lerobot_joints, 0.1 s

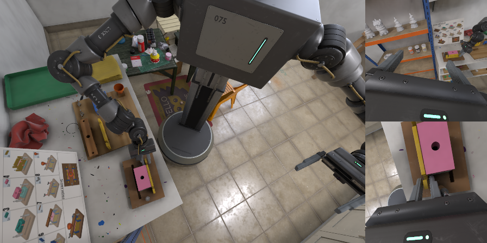R joints 57 40 -101 104 -29 -37 -88, 484 -172 50, 36 29 -88, 62 -79 0, 18. L joints -8 65 29 134 -48 8 -122, 463 329 452, 65 -71 -28, -75 -53 -39, 110. Torso joints 904. Camera 625 -62 862, -45 -1 -89, -30 94 14
{"right_j1.pos": 57.4, "right_j2.pos": 40.0, "right_j3.pos": -101.4, "right_j4.pos": 104.5, "right_j5.pos": -29.3, "right_j6.pos": -37.5, "right_j7.pos": -88.4, "right_grip.pos": 17, "left_j1.pos": -8.2, "left_j2.pos": 65.0, "left_j3.pos": 28.5, "left_j4.pos": 133.8, "left_j5.pos": -47.8, "left_j6.pos": 8.5, "left_j7.pos": -122.4, "left_grip.pos": 100, "t1.pos": 903.6}

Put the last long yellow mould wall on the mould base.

{"right_j1.pos": 57.7, "right_j2.pos": 40.1, "right_j3.pos": -101.3, "right_j4.pos": 104.9, "right_j5.pos": -29.8, "right_j6.pos": -37.6, "right_j7.pos": -88.0, "right_grip.pos": 17, "left_j1.pos": -8.3, "left_j2.pos": 65.0, "left_j3.pos": 28.6, "left_j4.pos": 133.8, "left_j5.pos": -47.8, "left_j6.pos": 8.5, "left_j7.pos": -122.4, "left_grip.pos": 100, "t1.pos": 903.7}
